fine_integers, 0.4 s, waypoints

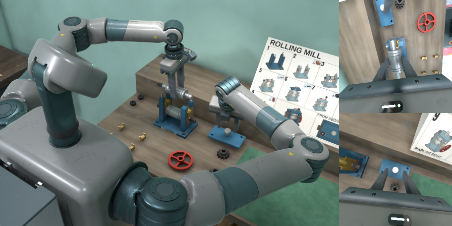R 709 -120 88, 36 7 -93, 19 -98 0, 53. L 690 103 175, 7 -5 -100, -100 1 -7, 42. Base. Camera -285 -490 1008, 65 42 -64, 55 -84 1
70860,-11970,8774,-30357,-2887,-5812,5268,69030,10271,17486,-21921,22284,-1359,4239,0,0,0

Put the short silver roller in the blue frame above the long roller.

70851,-11954,8833,-30354,-2860,-5762,5268,68989,10250,16858,-21887,22263,-1384,3241,0,0,-5
